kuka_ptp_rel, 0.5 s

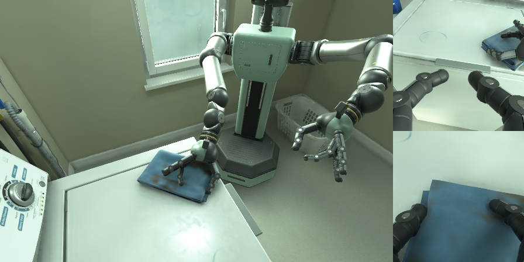R joints 103 -5 -129 32 -31 -6 -143, 943 -40 943, 89 4 -45, 16 -96 22, 71, tips 0 -46 144, 23 103 129, 0 43 147, -23 102 129. L joints 126 42 -130 72 -9 25 -158, 826 235 1087, 73 -57 -38, -62 -79 0, 22, tips 0 20 145, 23 -103 129, 0 -19 147, -23 -101 131. Torso joints 539. Camera 1307 128 1537, -68 -29 -67, -37 93 -3

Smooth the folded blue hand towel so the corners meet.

R: PTP_REL {A1 -0.62, A2 -1.07, A3 -0.30, A4 -3.23, A5 0.01, A6 1.87, A7 -0.78}
R: GRIP(68.0)
R: SET_thumb({thumb_x 0.0, thumb_y 2.4, thumb_z 0.7})
R: SET_middle({middle_x 0.0, middle_y -1.7, middle_z 0.0})
L: GRIP(22.0)
